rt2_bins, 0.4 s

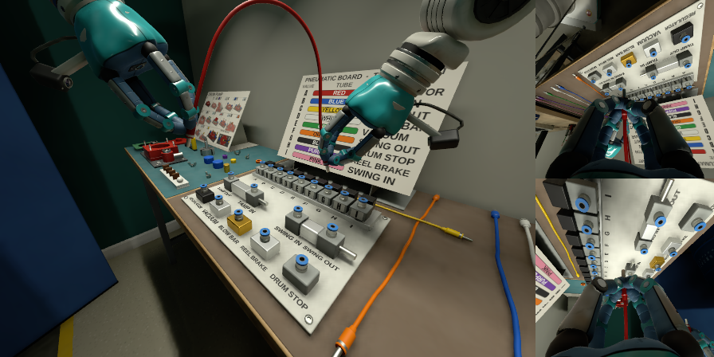R 462 -112 153, 30 41 -86, -22 91 36, 4, tips 0 -5 122, 5 0 122, 0 12 122, -14 0 122. L 425 118 214, 10 -46 -88, 55 76 -33, 5, tips 0 4 121, 7 0 122, 0 -14 122, -13 0 122. Base. Head 0 25. Camera 168 0 250, 91 0 -42, 0 -100 0

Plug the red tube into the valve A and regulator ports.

0 155 142 126 133 123 115 255 128 128 128 128 128 128 128 128 128 128 128 128 146 137 116 120 127 132 255 128 128 128 128 128 128 128 128 128 128 128 128 128 128 128 128 128
